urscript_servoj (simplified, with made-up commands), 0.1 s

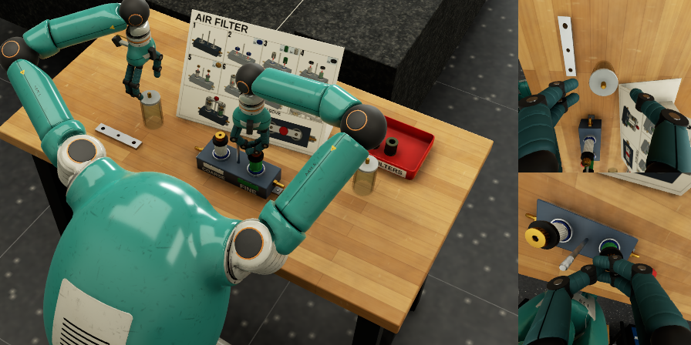R joints 151 55 -94 115 122 -78 151, 391 -36 968, 0 0 -100, 40 -92 0, 0, tips 0 -6 141, 12 -7 137, -12 -6 136. L joints 119 95 -65 114 -68 102 50, 437 311 987, 1 -1 -100, 100 0 1, 74, tips 0 46 146, 12 -45 146, -12 -45 146. Torso joints 356. Base. Camera -653 -660 2337, 55 32 -77, 50 -87 0
right: servoj([2.6353, 0.9664, -1.6491, 2.0108, 2.1264, -1.3645, 2.6404])
right: rq_move(255)
right: set_thumb([0.000, -0.006, 0.141])
right: set_index([0.012, -0.007, 0.137])
right: set_middle([-0.012, -0.006, 0.136])
left: servoj([2.0767, 1.6633, -1.1327, 1.9889, -1.1856, 1.7790, 0.8672])
left: rq_move(105)
left: set_thumb([0.000, 0.046, 0.146])
left: set_index([0.012, -0.045, 0.146])
left: set_middle([-0.012, -0.045, 0.146])
set_torso([0.356])
set_base([0.000, 0.000, 0.0000])

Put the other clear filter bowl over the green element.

right: servoj([2.6291, 0.9746, -1.6555, 2.0090, 2.1168, -1.3694, 2.6297])
right: set_thumb([0.000, 0.020, 0.124])
right: set_index([0.012, -0.014, 0.134])
right: set_middle([-0.012, -0.012, 0.134])
left: servoj([2.0771, 1.6595, -1.1330, 1.9856, -1.1866, 1.7801, 0.8677])
left: rq_move(104)
left: set_index([0.012, -0.046, 0.146])
left: set_middle([-0.012, -0.046, 0.146])
set_base([0.000, 0.000, -0.0003])
